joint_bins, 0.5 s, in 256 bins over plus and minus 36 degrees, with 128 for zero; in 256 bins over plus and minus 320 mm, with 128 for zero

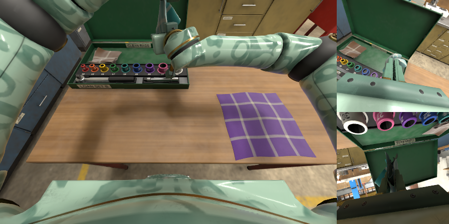R joints 100 21 -88 112 44 -93 112, 621 14 167, 92 24 -31, -25 97 0, 14. L joints 111 4 -72 87 91 -140 -47, 631 11 275, 80 21 -56, 25 -97 -1, 4. Torso joints 218. Base. Head 0 60. Camera 187 0 383, 50 0 -87, 0 -100 0

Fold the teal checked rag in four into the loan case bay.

130 131 127 137 133 121 134 33 127 128 128 128 127 129 128 0 129 128 128 128 128 128
